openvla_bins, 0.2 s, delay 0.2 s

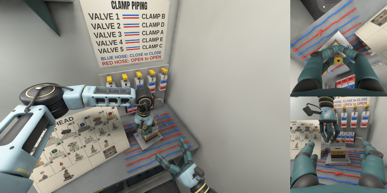R 112 234 448, -51 -59 63, 86 -32 40, 112, tips 19 -66 131, 19 66 131, -19 66 131, -19 -66 131. L -6 175 530, 0 78 63, -98 -13 15, 0, tips 19 5 131, 19 -6 131, -19 -18 131, -19 18 131. Base. Camera 1473, 0 -78 -62

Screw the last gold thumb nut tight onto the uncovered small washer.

128 128 128 128 128 128 255 128 128 128 128 128 128 128 128 128 128 128 128 125 127 129 128 161 154 0 128 128 128 128 128 128 128 128 128 128 128 128 128 128 128
